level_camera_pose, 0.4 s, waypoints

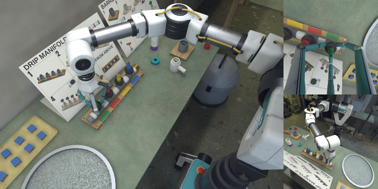R -188 749 463, 0 100 0, -70 0 -72, 37, tips 0 -25 199, 21 12 199, -22 12 199. Base. Camera 827, 1 82 57, 100 -1 0
R453687366500600500430500428037t500500500i500500500m500500500 B500500500

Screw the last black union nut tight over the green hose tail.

R453687366500600500420500440022t500512497i482493494m517489494
